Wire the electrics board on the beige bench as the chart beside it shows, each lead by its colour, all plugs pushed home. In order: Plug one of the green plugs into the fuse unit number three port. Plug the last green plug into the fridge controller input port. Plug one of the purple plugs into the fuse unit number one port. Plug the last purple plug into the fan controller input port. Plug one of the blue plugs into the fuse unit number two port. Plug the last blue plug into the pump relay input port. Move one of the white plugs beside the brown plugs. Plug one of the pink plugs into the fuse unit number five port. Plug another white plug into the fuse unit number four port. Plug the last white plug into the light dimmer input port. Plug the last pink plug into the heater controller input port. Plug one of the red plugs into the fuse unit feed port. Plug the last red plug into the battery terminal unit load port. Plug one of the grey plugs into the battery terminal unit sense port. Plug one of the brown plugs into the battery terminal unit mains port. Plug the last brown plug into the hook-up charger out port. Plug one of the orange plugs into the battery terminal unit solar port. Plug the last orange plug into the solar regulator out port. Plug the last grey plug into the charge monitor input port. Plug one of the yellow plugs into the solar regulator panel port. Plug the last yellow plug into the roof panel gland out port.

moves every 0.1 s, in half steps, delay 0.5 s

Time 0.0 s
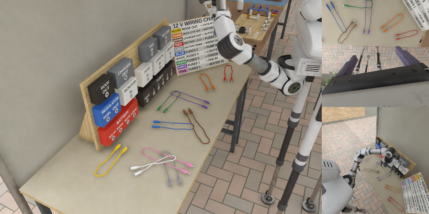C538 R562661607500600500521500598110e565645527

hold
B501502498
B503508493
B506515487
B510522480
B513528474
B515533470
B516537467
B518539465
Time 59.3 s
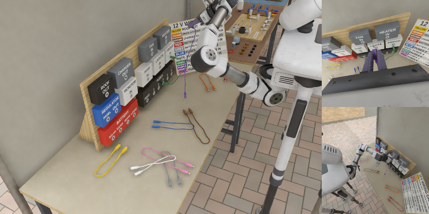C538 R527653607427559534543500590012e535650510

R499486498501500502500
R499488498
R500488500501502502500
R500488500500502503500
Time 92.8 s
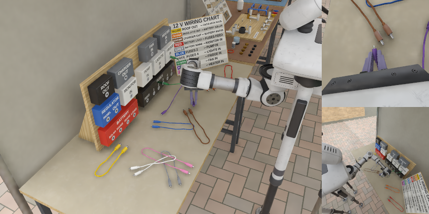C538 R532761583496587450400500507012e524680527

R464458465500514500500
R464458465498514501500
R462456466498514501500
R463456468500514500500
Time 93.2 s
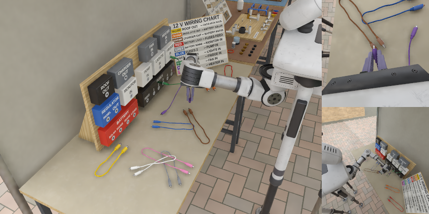C538 R526752578493587451401500515012e525674521

R463458468500514500500
R464460469498514501500
R463460468497514502500
R462458466496514501500
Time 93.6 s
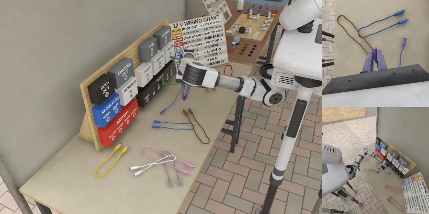C538 R518743571487587452403500526012e527668512

R461458464494512502500
R461458464492512503500
R462458463492512503500
R464458462494512505500
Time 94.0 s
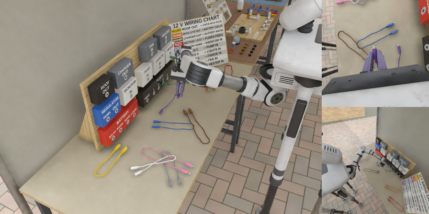C538 R510733564482587453407500536012e530662504

R464460465494512505500
R470468473494510502500
R478476481496506501500
R489488488497504502500
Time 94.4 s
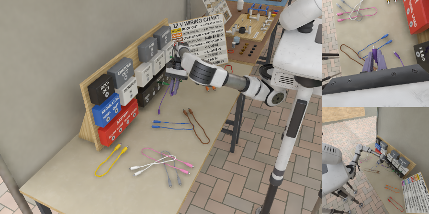C538 R502724557476585452411500545012e533657498

hold
hold
hold
hold
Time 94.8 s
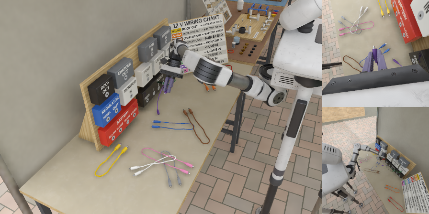C538 R495716550470582451415500552012e537653493

hold
hold
hold
hold
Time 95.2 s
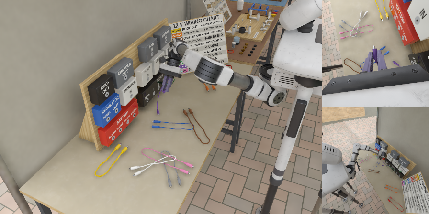C538 R493714549469581450416500554012e538652492

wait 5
R498498494e497510492
R498498491500498500500e495516486
R499498488e495518486
R497496490e496516488
R497496490
R497496490
R498496491
